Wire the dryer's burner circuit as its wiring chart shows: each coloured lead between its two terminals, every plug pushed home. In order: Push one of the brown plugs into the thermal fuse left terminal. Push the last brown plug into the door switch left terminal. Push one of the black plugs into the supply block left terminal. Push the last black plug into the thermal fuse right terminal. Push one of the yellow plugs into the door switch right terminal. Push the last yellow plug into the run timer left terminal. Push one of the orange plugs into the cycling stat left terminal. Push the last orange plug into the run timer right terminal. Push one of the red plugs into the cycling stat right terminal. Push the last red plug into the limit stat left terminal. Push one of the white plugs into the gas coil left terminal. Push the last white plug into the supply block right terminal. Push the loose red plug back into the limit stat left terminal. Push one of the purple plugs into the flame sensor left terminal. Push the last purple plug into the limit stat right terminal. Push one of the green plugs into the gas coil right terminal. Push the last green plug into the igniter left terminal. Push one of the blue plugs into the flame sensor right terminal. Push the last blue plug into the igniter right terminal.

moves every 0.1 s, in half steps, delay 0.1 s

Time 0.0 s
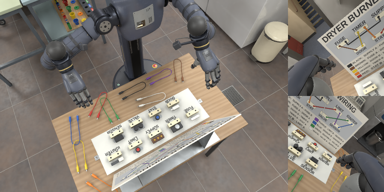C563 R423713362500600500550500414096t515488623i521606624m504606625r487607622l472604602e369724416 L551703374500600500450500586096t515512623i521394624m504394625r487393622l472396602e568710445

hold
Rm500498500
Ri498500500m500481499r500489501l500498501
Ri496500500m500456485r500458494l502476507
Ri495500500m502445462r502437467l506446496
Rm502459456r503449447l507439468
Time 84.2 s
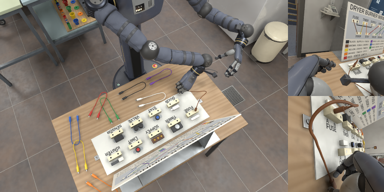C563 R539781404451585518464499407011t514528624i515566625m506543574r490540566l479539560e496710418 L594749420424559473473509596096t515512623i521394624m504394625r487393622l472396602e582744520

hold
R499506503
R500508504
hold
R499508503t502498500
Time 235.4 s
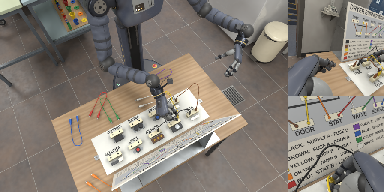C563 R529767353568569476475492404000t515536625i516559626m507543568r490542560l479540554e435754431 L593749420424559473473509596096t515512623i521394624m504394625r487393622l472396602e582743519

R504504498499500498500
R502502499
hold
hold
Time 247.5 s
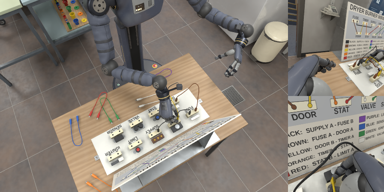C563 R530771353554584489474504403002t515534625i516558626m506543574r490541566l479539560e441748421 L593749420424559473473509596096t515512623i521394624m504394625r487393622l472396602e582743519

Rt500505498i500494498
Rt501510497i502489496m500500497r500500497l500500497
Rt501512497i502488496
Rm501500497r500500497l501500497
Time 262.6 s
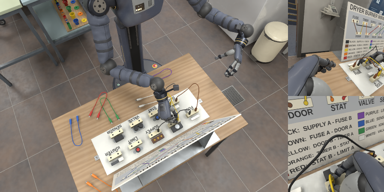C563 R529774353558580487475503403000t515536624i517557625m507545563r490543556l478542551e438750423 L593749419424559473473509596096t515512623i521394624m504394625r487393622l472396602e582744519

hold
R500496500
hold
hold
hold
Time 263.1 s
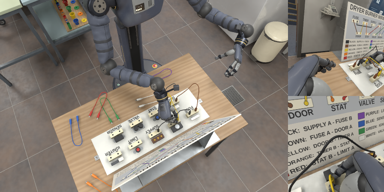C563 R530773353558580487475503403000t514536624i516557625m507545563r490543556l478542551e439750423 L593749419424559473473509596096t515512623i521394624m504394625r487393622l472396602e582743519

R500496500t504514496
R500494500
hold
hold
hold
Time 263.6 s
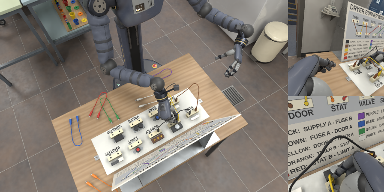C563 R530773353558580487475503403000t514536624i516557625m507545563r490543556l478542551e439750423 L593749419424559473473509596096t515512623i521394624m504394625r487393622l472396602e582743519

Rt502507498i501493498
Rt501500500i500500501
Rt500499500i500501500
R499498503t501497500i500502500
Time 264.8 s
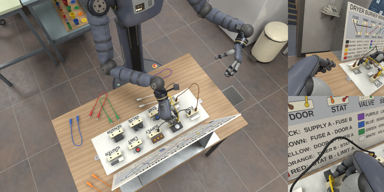C563 R530773353559580487475503403010t514528625i515565625m507543572r490541562l479539558e439750423 L593749420424559473473509596096t515512623i521394624m504394625r487393622l472396602e582743519

Rr500500503l500500502
Rm500500501
Rm500500501r500499501
hold
Rr500499501
R500502500
hold
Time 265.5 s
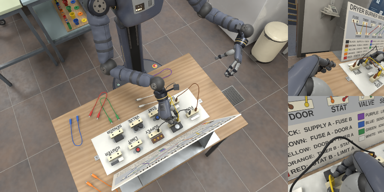C563 R530773353559580487475503403011t514528625i515565625m506543574r490540566l478539559e439750423 L593749420424559473473509596096t515512623i521394624m504394625r487393622l472396602e582743519

hold
R500500500
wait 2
R494498501
R487494502
R480492501
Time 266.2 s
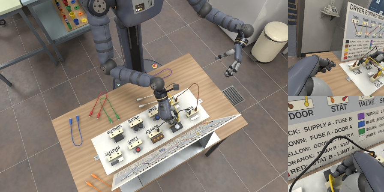C563 R529773353559580487475503403011t514528625i515565625m506543574r490540566l478539559e438750423 L594749420424559473473509596096t515512623i521394624m504394625r487393622l472396602e582743519

R474488501
R470486503e469498495
R467480505
R458464509
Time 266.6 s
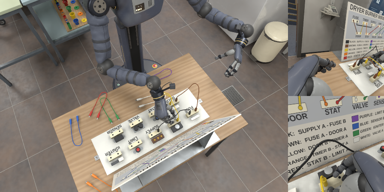C563 R522769353559580487475502403011t514528625i515565625m506543574r490540566l478539559e432750423 L593749420424559473473509596096t515512623i521394624m504394625r487393622l472396602e582744519

R446450512
R437450508501500502500
R432456497503500505500
R430462483503500512500
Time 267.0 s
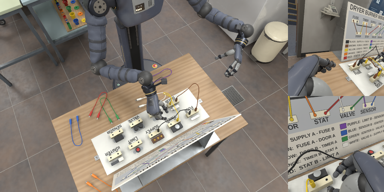C563 R512761355558580487474503403011t514528625i515565625m506543574r490540566l478539559e422748422 L593749420424559473473509596096t515512623i521394624m504394625r487393622l472396602e582744519

R428466470504500518500e457468465
R425466467504500518500
R421468469504500518500
R420472472505500520500
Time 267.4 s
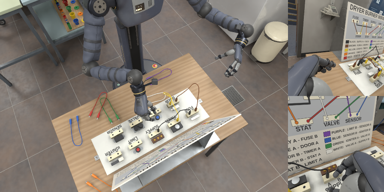C563 R495753349548587489474502404011t514528625i515565625m506543574r490540566l478539559e412742416 L594749419424559473473509596096t515512623i521394624m504394625r487393622l472396602e582743519

R422474466505500520500
R427486458504502518500
R431498449505502515500e466468481
R432506446504500513500
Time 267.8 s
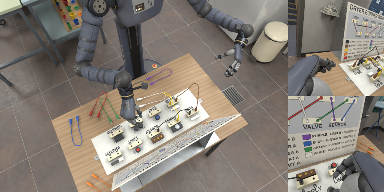C563 R478750342536593492473502404011t514528625i515565625m506543574r490540566l478539559e405735411 L593749420424559473473509596096t515512623i521394624m504394625r487393622l472396602e582744519

R433508448502500514500
R433508448502500514500
R434504445502502514500
R434504445502502514500
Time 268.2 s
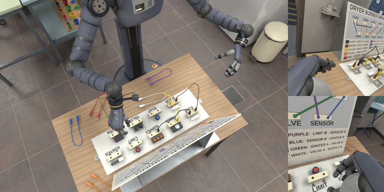C563 R462751329525597495472502404011t514528625i515565625m506543574r490540566l478539559e400729408 L593749420424559473473509596096t515512623i521394624m504394625r487393622l472396602e582744519

R434506445502500514500
R430508447503500516500
R431506449502502514500
R432506450502502514500
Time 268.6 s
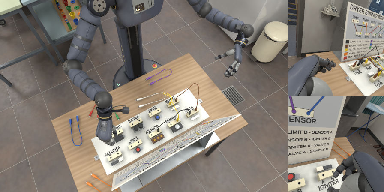C563 R447753317514599497472501404011t514528625i515565625m506543574r490540566l478539559e398724405 L593749419424559473473509596096t515512623i521394624m504394625r487393622l472396602e582744520

R432504450502500514500
R440504453502500513500
R451504457501500511500
R462504467500500509500
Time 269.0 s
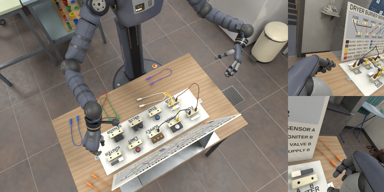C563 R435754308506600499472501404011t514528625i515565625m506543574r490540566l478539559e399720401 L593749419424559473473509596096t515512623i521394624m504394625r487393622l472396602e582744520

R474502477501502506500
R486500489500502504500
hold
R500500500
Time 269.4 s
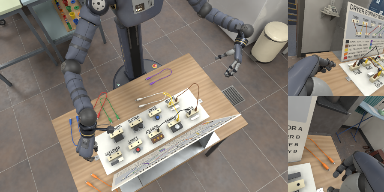C563 R430754304502600500471500404011t514528625i515565625m506543574r490540566l478539559e400719400 L593749419424559473473509596096t515512623i521394624m504394625r487393622l472396602e582744519

hold
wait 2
R500498500e494500496 L500498500e504506498
Re494506496 Le507514497
Re496516495 Le510520497
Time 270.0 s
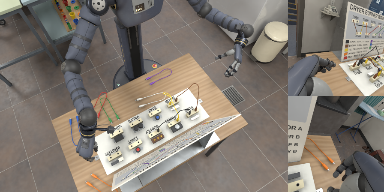C563 R430754304502600499471500404011t514528625i515565625m506543574r490540566l478539559e400719399 L593749419424559473473509596096t515512623i521394624m504394625r487393622l472396602e582745519

Re497520495 Le512522497
Re499524494 Le512526497
R501498502e498526492 Le513528496
Re498526492 Le513530494
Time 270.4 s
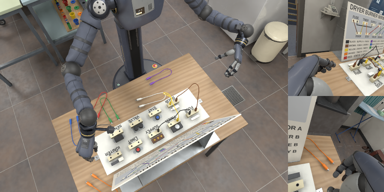C563 R430754304502600499471500404011t514528625i515565625m506543574r490540566l478539559e399724398 L593749419424559473473509596096t515512623i521394624m504394625r487393622l472396602e585751519

Re500526491 Le514530493
Re502526490 Le514528493
Re503526492 Le514528493
R500500500e503524492 Le512524492
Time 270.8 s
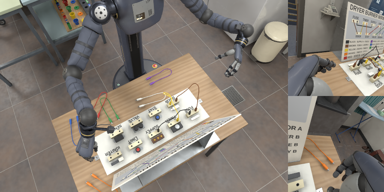C563 R430754304502600499471500404011t514528625i515565625m506543574r490540566l478539559e399730396 L593749419424559473473509596096t515512623i521394624m504394625r487393622l472396602e588757518

Re503520492 L500500500e510520493
Re502514495 Le509516496
Re500512496 Le507512497
R500502500
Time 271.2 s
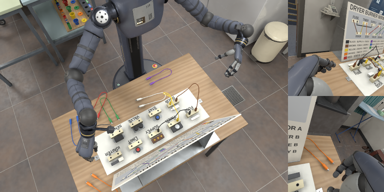C563 R430754304502600499471500404011t514528625i515565625m506543574r490540566l478539559e400734395 L593749419424559473473509596096t515512623i521394624m504394625r487393622l472396602e589761517

hold
hold
hold
R499510489
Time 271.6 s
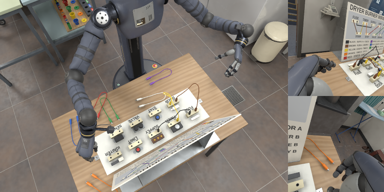C563 R430754304502600499471500404011t514528625i515565625m506543574r490540566l478539559e400734395 L593749419424559473473509596096t515512623i521394624m504394625r487393622l472396602e590761517

R496522478501500502500
R491532462500500504500 L500502500
R486540451501500506500
R486544447501500506500
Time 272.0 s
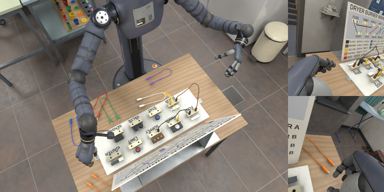C563 R428761297499600500471500404011t514528625i515565625m506543574r490540566l478539559e405733392 L593749420424559473473509596096t515512623i521394624m504394625r487393622l472396602e589761517

R486546447501500506500
R489544450
R492540455499500503500
R495534471499500503500
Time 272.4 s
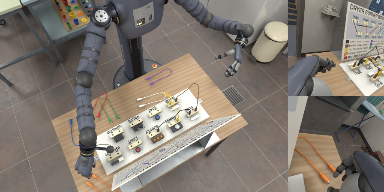C563 R425770286497600502471501404011t514528625i515565625m506543574r490540566l478539559e416730387 L593749419424559473473509596096t515512623i521394624m504394625r487393622l472396602e589761517

R497526484
R497522488
R497520490498500501500
R497516493
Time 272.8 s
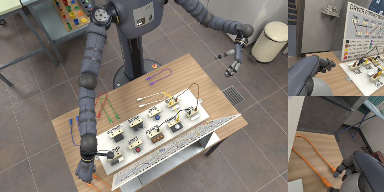C563 R425775283496600501471500404011t514528625i515565625m506543574r490540566l478539559e420728386 L593749420424559473473509596096t515512623i521394624m504394625r487393622l472396602e589761517

R498510496
R499504498
hold
hold
hold
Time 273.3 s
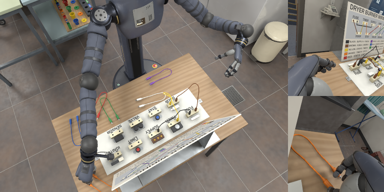C563 R424777283495600501471500404011t514528625i515565625m506543574r490540566l478539559e421728386 L593749419424559473473509596096t515512623i521394624m504394625r487393622l472396602e589761517

R501506502
R504512503
R504516503
R501516502
R499514503
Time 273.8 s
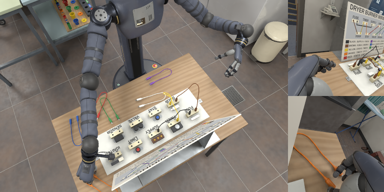C563 R425779283495600501471500404011t514528625i515565625m506543574r490540566l478539559e422729386 L593749419424559473473509596096t515512623i521394624m504394625r487393622l472396602e589761517

R500510500
R500506500t501500500
hold
hold
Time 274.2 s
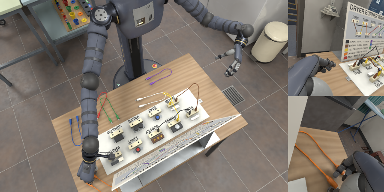C563 R425780283495600501471499404010t514529624i515565625m506543574r490540566l478539559e422729386 L593749420424559473473509596096t515512623i521394624m504394625r487393622l472396602e589761517

Rt501505500i500497500
Ri500496500
Rt501506500i500496500
Rt501507499i500496500
Rt501507499i500496500
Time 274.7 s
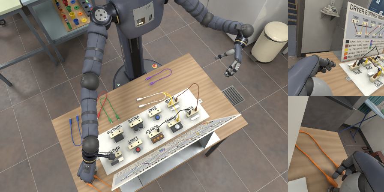C563 R425780283496600501471500404005t514532625i516561625m506543574r490540566l478539559e422729386 L594749420424559473473509596096t515512623i521394624m504394625r487393622l472396602e589761517

Rt501507499i501496500
Ri501495500
Rt501502499i501497499
Rt501506498i501493498m500500498r500501498l500500498
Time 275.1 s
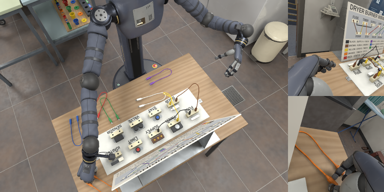C563 R425780283495600501471499404001t515535625i516559626m506543574r490540566l478539559e422729386 L593749420424559473473509596096t515512623i521394624m504394625r487393622l472396602e589761517

Rt501508497i501492497m500500497r500500497l501500497
Rt501509497i501491497m500500497r500500497
Rm500500497r500500497l501501497
Rt501508498m500500497r500500497
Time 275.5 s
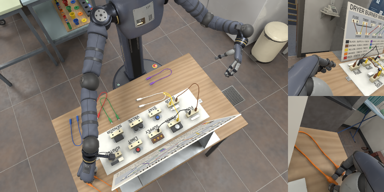C563 R425780283495600500471499404000t515536624i516558625m506544571r490540563l479539557e422729386 L593749420424559473473509596096t515512623i521394624m504394625r487393622l472396602e589761517

Rm500500497r500500497l500500498
Rm500500497r500500497l500500498
hold
Rm500500497r500501497l500501498
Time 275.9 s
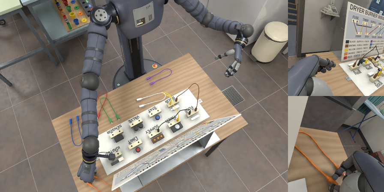C563 R425780283495600500471499404000t515536624i516558625m506544567r490540559l479540553e422729386 L593749420424559473473509596096t515512623i521394624m504394625r487393622l472396602e589761517

hold
R501500502t501507498i501493498m500500497
R501496502t501506498m500501498r499502499l500501499
R498492501r499502500
R496488500i501494498
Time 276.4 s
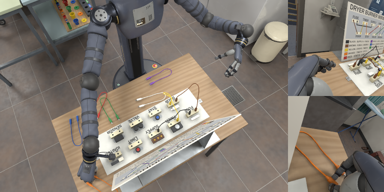C563 R425780283495600501471500404000t515536624i516558625m506545564r490542557l478541552e421730386 L593749419424559473473509596096t515512623i521394624m504394625r487393622l472396602e589761517

R496490502t501506499m500500501r500500501l500500501
hold
hold
Rr500500501l501499501
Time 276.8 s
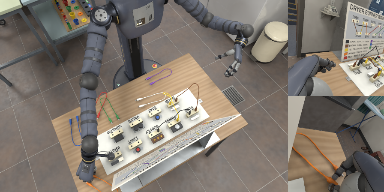C563 R424779284495600501471499404000t515539624i517554624m506545565r490542558l478541552e421729386 L593749420424559473473509596096t515512623i521394624m504394625r487393622l472396602e589761517

Rm500499501
R494500505500496500500t500502501i500500502m500499509r500498508l501498507
R485500511500492500500
R475502517500488500500t500503501i500503501
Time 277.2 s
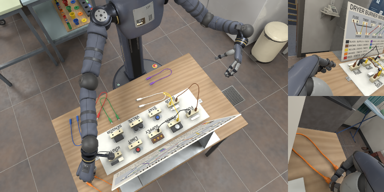C563 R424778284495600501473499404000t515541624i516554626m506543570r490541562l479539556e418731387 L594749419424559473473509596096t515512623i521394624m504394625r487393622l472396602e589761517

R469502519500484500500t500502499i500497499l500500501
R468500522500480500500t500504498i501494498m500500497r500500497l500500498
R469498524500480500500t500502498i501493497
R469498524500480500500t500505498i501493498m500500497l501500497
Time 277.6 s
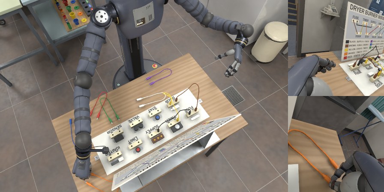C563 R417778289495600500487499401000t515542624i517553625m506544571r490540563l479539558e407735392 L593749419424559473473509596096t515512623i521394624m504394625r487393622l472396602e589761517

R470498521500480500500m500500497r500500497
R469500519502478499500m500500497l500500498
R469502519502476499500m500500497r500501497l500501498
R471502518500474500500m500500498
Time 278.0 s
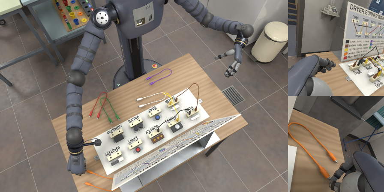C563 R410778293495600499503500400000t515542624i517553625m506544568r490540561l479539555e399735396 L593749419424559473473509596096t515512623i521394624m504394625r487393622l472396602e589761517

R474502519499472498500l500501499
R472502520499472498500r500501499l500501499
R470502521500474500500
R473502517500476500500
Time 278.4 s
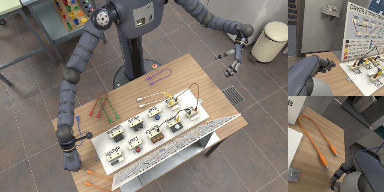C563 R404779297495600498523499403000t515542624i517553625m506544567r490542559l478541554e392735400 L593749419424559473473509596096t515512623i521394624m504394625r487393622l472396602e589761517

R478502515502480499500
R485500511502484499500
R491500509500488500500
hold
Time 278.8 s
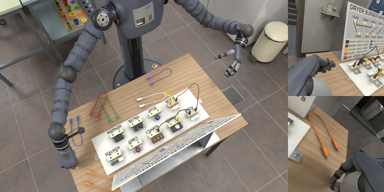C563 R401779300496600498536499407000t515542624i517553625m506544567r490542559l478541554e390734402 L593749419424559473473509596096t515512623i521394624m504394625r487393622l472396602e589761517

hold
hold
R504496498500504504500t500504499i500497499
R510492497499506512500t500497500i500503500m500500503r500500502l500500502
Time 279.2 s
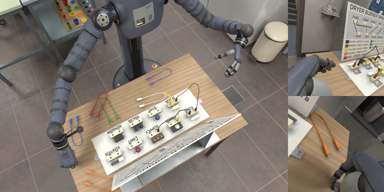C563 R401779300495600497536499407000t515542624i516553625m506544567r490542559l478541554e389734402 L593749419424559473473509596096t515512623i521394624m504394625r487393622l472396602e589761517

R516484492496510520500t500490500i499510500m500500506r500500504l501497504
R521482488494514525500t500488500i499511500m500500503r500499504l501498504
R524480486492516526500m500500502r500500503l500499504
R524480486492516526500m500500502r500500502l500500502
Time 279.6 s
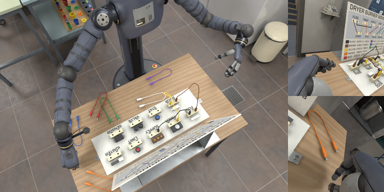C563 R404776298480598496528501404006t515532624i516562625m507544571r490541563l479539557e391734400 L593749420424559473473509596096t515512623i521394624m504394625r487393622l472396602e589761517

R523484487495516527500r500500502
R526488485495516527500m500500502l500500501
R528494484492516526500r500499501
R528500484492516526500r500499501
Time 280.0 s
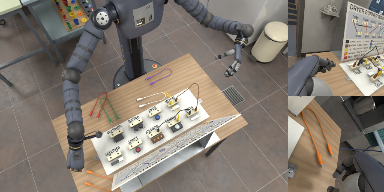C563 R408772295461592495516501401010t515529624i515564625m507544574r490541565l479539559e399735396 L593749419424559473473509596096t515512623i521394624m504394625r487393622l472396602e589761517

R528504484495516527500
R527506483495516527500
R529506482493516528500
R530506484493516528500
